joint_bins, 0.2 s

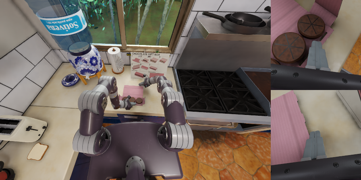R joints 5 84 21 31 65 50 58, 632 -84 28, 26 68 -69, 94 -35 1, 0. L joints -9 55 47 87 128 54 -9, 396 -11 21, 29 -69 -66, -92 -39 0, 0. Torso joints 893. Base. Camera 15 -4 856, 55 -2 -83, -4 -100 0

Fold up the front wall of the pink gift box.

128 115 136 136 130 127 125 14 128 128 128 128 128 128 128 0 128 128 128 128
